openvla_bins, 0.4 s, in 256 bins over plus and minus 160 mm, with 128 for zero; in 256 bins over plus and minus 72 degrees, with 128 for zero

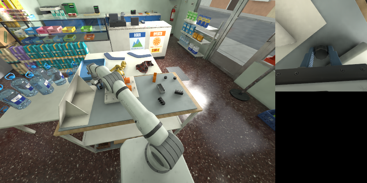R -369 -42 912, 0 67 74, 43 -67 60, 36. Base. Camera 678, 0 -67 -74

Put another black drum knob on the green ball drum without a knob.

129 122 122 128 126 126 38 128 128 128
